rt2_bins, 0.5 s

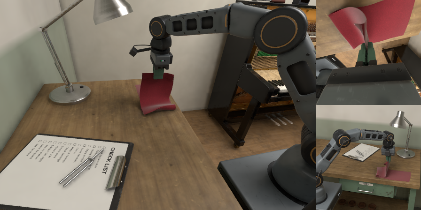R 506 336 127, 10 0 -99, 99 -2 10, 3. Camera -117 518 412, 80 -24 -55, -25 -97 6

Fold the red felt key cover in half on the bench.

0 163 128 104 129 125 128 247
